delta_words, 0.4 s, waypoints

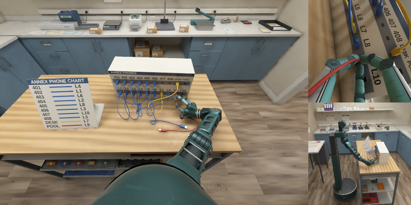R 149 577 527, -62 -10 77, 56 -75 35, 8, tips 0 -10 154, 9 5 152, -15 9 154. Base. Head 0 50. Camera 640, 0 76 65, 100 0 0

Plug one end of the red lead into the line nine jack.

R left 3 up 1 away 11 tipaway 0 close 8t500506495i488493494m502499497
